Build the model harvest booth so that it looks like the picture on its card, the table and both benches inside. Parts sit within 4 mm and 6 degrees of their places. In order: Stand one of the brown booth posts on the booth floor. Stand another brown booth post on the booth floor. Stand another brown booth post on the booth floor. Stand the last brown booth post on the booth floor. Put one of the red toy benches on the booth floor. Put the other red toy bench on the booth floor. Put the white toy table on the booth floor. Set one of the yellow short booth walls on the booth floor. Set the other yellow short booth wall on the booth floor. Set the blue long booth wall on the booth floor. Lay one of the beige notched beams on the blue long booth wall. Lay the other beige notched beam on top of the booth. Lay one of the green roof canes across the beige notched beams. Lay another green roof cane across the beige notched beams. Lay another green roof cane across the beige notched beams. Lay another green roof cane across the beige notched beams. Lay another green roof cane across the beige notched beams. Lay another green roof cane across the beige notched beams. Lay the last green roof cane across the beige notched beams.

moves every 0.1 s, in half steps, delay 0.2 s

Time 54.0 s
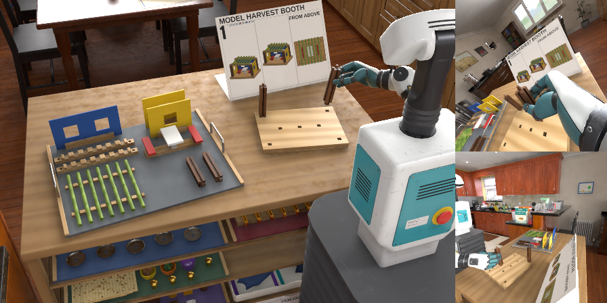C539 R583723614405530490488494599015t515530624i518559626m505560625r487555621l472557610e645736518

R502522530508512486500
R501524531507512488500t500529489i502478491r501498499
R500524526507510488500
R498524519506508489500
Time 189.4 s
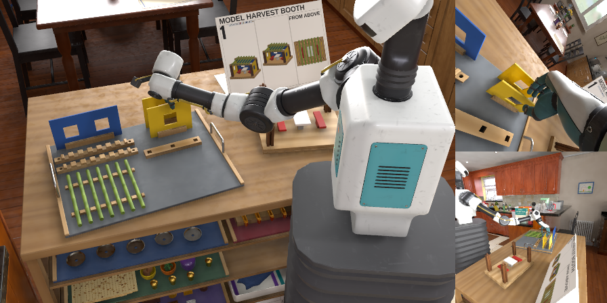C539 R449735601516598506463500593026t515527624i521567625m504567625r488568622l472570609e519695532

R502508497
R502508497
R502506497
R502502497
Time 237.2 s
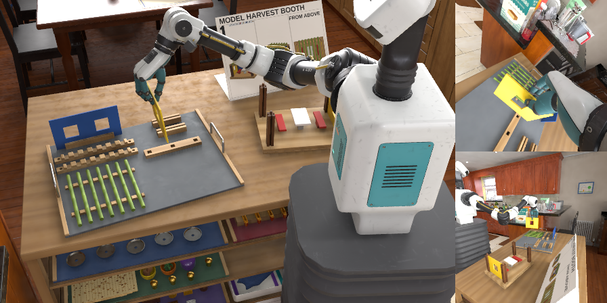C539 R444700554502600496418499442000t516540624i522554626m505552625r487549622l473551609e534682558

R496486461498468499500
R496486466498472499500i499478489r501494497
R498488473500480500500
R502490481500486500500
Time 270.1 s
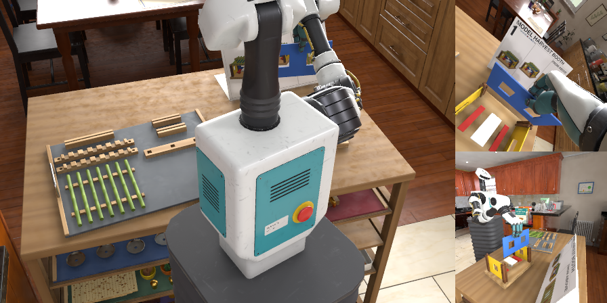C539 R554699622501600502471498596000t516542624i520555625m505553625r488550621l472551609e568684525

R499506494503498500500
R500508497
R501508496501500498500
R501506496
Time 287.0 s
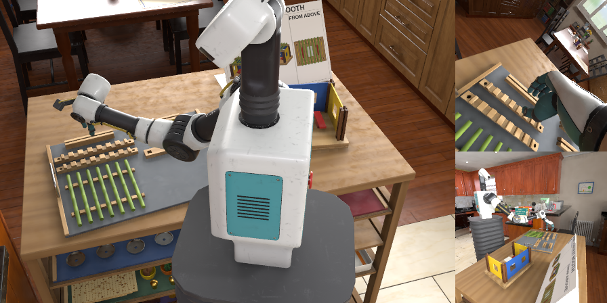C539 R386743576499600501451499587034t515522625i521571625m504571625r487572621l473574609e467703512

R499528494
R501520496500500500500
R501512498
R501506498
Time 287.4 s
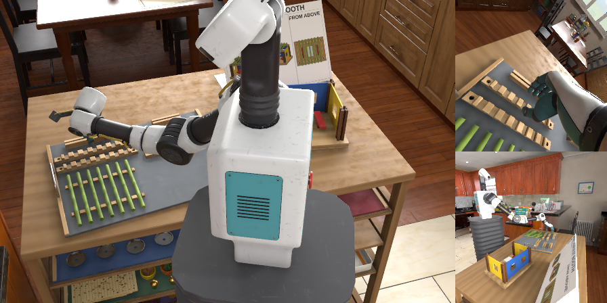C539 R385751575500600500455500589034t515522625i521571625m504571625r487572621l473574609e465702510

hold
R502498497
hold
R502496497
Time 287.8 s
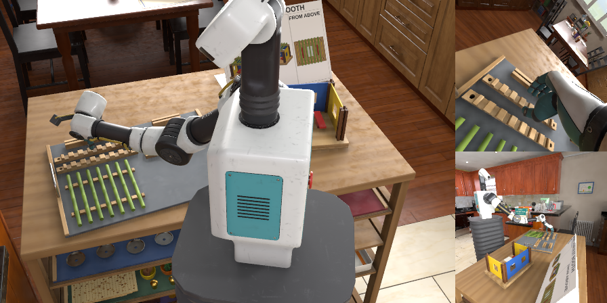C539 R385753575500600500455500589034t515522625i521571625m504571625r487572621l473574609e465702509

hold
hold
hold
R500496497
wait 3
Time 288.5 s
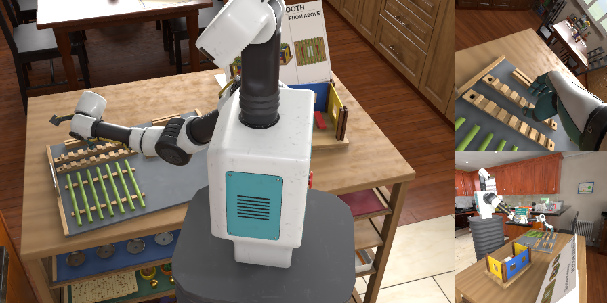C539 R385753575500600500455500589034t515522625i521571625m504571625r487572621l473574609e465702509

hold
R502498497
R504502495
R504506495
R504508495
R502508497
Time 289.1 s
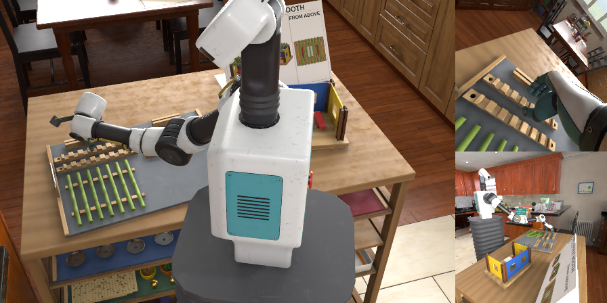C539 R385754575500600500455500589034t515522625i521571625m504571625r487572621l473574609e465703509

R502508497
R501506498
R504506498
R502506497
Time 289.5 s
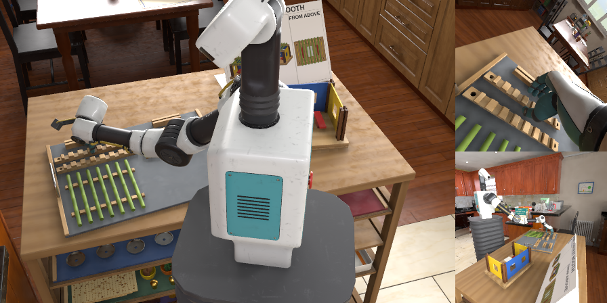C539 R385757575500600500455500589034t515522625i521571625m504571625r487572621l473574609e465703509

R502508497
R501506498
R501506498
R502504497
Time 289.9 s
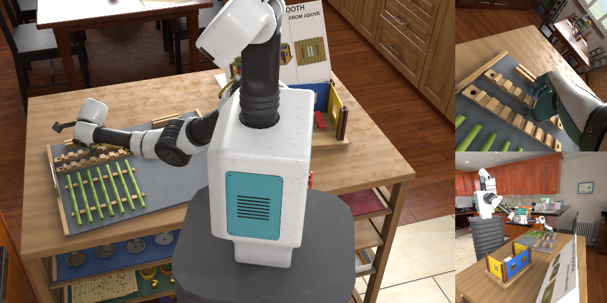C539 R386759575500600500455500589034t515522625i521571625m504571625r487572621l473574609e464702508

R502504497
hold
R502496497
hold
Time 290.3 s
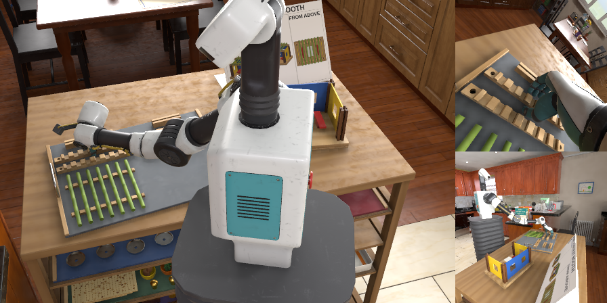C539 R386761575500600500455500589034t515522625i521571625m504571625r487572621l473574609e464702508

hold
Rt500506500i500496500m500495500r500496500l500496500
R501496498
Rt500506500i500496500m500495500r500496500l500496500
Rt500505500i500496500m500495500r500496500l500495500
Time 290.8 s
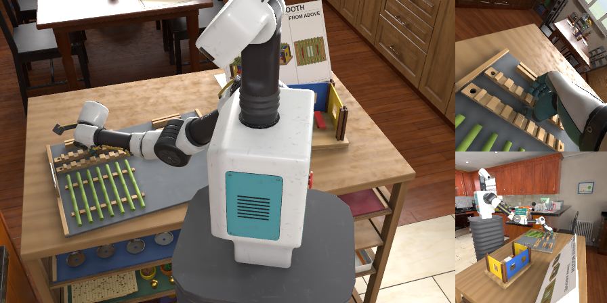C539 R386761574500600500455500589026t515526625i521568625m504567625r487569621l473571609e464702508

R501496498t500505500i500496500m500495500r500496500l500495500
Rt500505500i500496500m500495500r500496500l500494500
Rt500500499i500496500m500498500r500496500l500494500
Rt500502499i501500500r500495500l500494500
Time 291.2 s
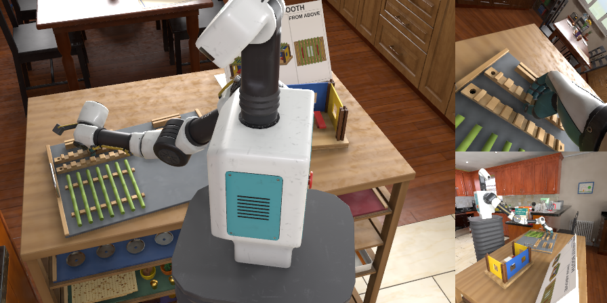C539 R385761575500600500455500589018t515531625i521564625m504562626r487565621l473565610e464702508

Rt501510497i500497499m501497499r500494500
Rt502518495i500494498m501496498
Rt502522493i499490497m501494498
Rm500494497r501497499
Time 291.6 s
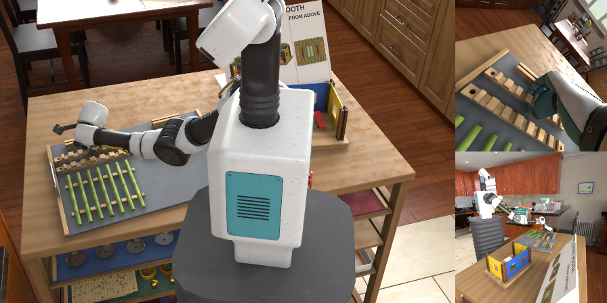C539 R385761575500600500455500589016t515531624i521563625m504562626r487560622l472560610e464702508

Rr501496499
Rt501519493
Rr500497499
Rt500519493r500497499
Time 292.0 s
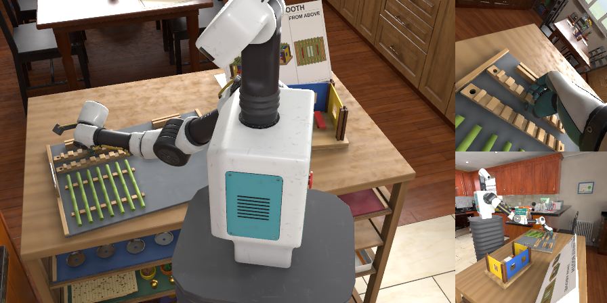C539 R385761575500600500455500589015t516533624i521564625m504561625r488559622l473559610e464702508

hold
hold
R502492497
R504490498
R503486500
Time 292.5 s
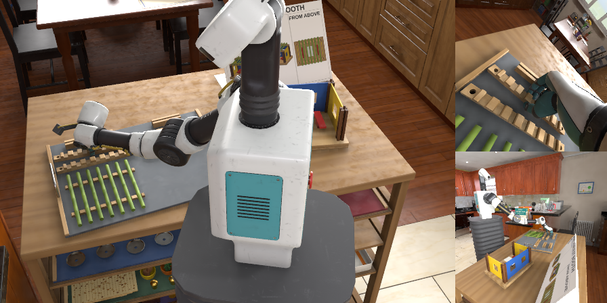C539 R385761575500600500455500589015t516533624i521564625m504561625r487559622l473559610e464702508

R501484498
R501474498
R501466498
R502454501500496500500t499518494i500489497r500496499
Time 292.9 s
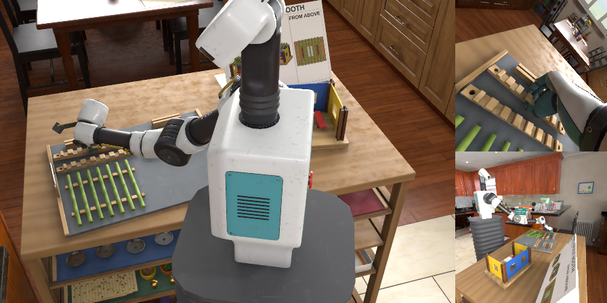C539 R385758575500600500455500589015t516533624i521564625m504561625r487559622l473559610e465702509

R505446504500492500500
R505438507500488500500
R505436507500484500500
R505436509500478500500
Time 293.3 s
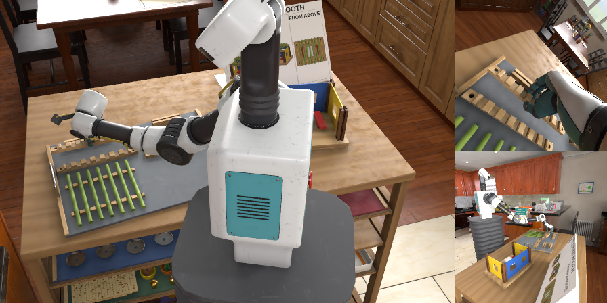C539 R386749576500600500452500587015t516533624i521564625m504561625r487558622l473559610e467703511

R508438512500474500500
R509442515500472500500
R510446516500468500500t498519493m500495498r501496498
R510450516500466500500
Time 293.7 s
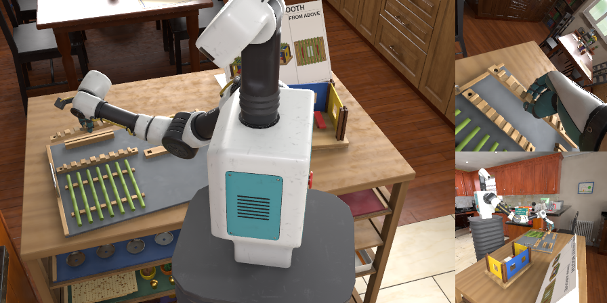C539 R387735579500600501435500576015t516533624i521564625m504561625r487558622l473559610e470701518

R509450517500466500500
R509450517500466500500
R509452515500468500500
R506458512499474502500
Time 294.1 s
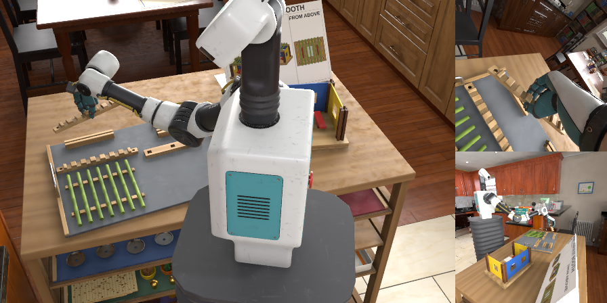C539 R388727583500600501420500560015t516533624i521564625m504561625r487558622l473559610e473696525

R505466509499480502500
R506478505500486500500
R503482502500492500500
R503490500500496500500
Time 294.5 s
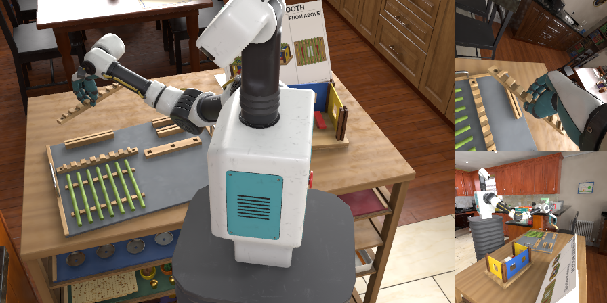C539 R389720586500600500411500545015t516533624i521564625m504561625r487558622l473559610e474692530

hold
R502496497t497518493i500489496
hold
hold
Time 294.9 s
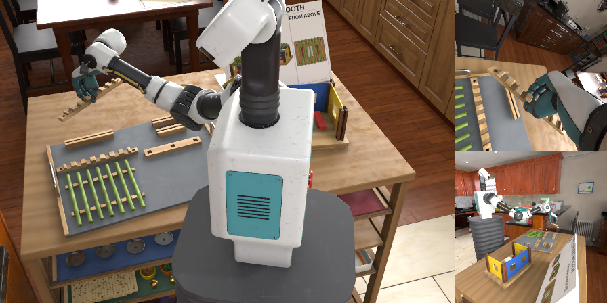C539 R390718586500600500409500542015t516533624i521563625m504561625r487558622l473559610e474691530

B500500495
B500500485
Rt499520494i499491498m501496499 B500500474
B500500465
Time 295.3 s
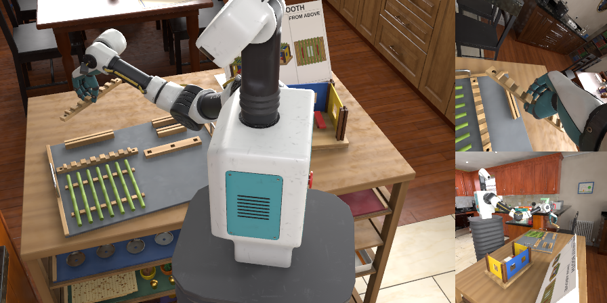C539 R393718588500600500410500544015t515532624i521562625m504561625r487559622l473559610e476691531

B500500456
B500500447
B500500439
B500500432
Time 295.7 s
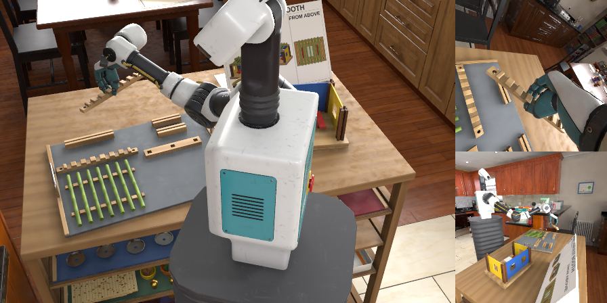C539 R415718602500600500417500555015t515533625i521563626m504562626r487559622l473559610e490691534

B500500428
B500500424
B500500422
B500500421
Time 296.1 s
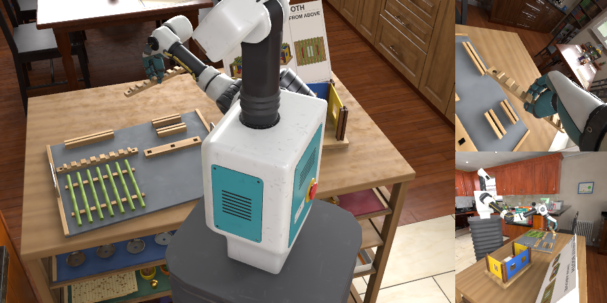C539 R449718617500600500429500570015t515533625i521563626m504562626r487559622l473559610e513691536

B500500422
B500500423
Rt499518494i500489496m500495498 B500500427
B500500434
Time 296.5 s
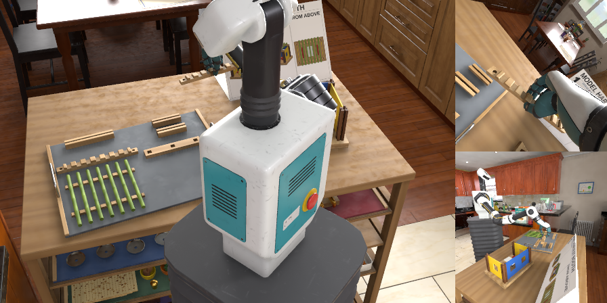C539 R502718626500600500450500587015t515533625i521563626m504562626r487559622l473559610e539691531

B500500440
B500500447
B500500455
B500500465
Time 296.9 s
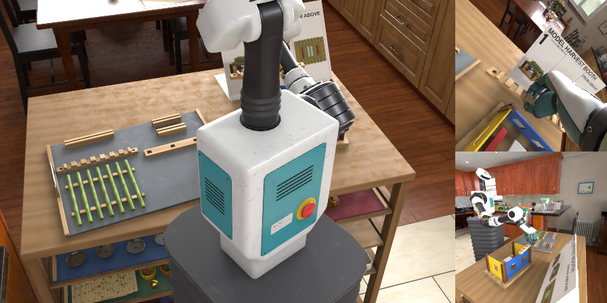C539 R535718624500600500465500594015t515532625i521563625m504561625r487559622l473559610e558691524

B500500474
B500500485
hold
hold
